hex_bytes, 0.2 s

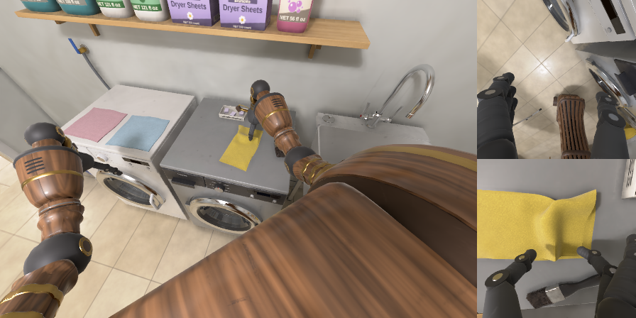R 72 622 671, -6 100 4, 27 -3 96, 66, tips 0 -42 145, 23 103 129, 0 41 146, -23 103 129. L -534 585 361, 0 100 0, 86 0 51, 126, tips 0 76 145, 23 -74 147, 0 -74 147, -23 -74 147. Camera 675, 0 78 62, 100 0 0

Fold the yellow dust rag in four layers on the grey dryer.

7F77DF8407EF80B91174D800800800800800800800800800800800800800800800800800800000800800800800800800800800800800800800
